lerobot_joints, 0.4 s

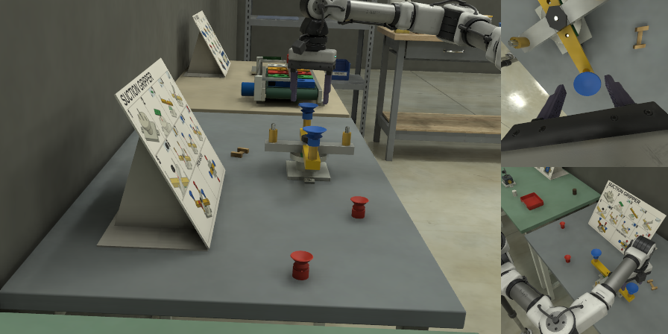R joints 66 96 -84 99 -83 95 -61, 734 -144 160, 0 0 -100, 100 9 0, 70. Torso joints 626. Base. Camera 352 1271 452, 34 -89 -31, -93 -36 3
{"j1.pos": 66.2, "j2.pos": 96.3, "j3.pos": -84.1, "j4.pos": 99.1, "j5.pos": -82.7, "j6.pos": 94.8, "j7.pos": -61.5, "grip.pos": 64, "t1.pos": 625.6, "forward.pos": 0.0, "left.pos": 0.0, "turn_left.pos": 0.0}

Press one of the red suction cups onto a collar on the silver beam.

{"j1.pos": 68.9, "j2.pos": 97.5, "j3.pos": -81.8, "j4.pos": 114.0, "j5.pos": -79.8, "j6.pos": 94.3, "j7.pos": -49.1, "grip.pos": 53, "t1.pos": 625.6, "forward.pos": 0.0, "left.pos": 0.0, "turn_left.pos": 0.0}
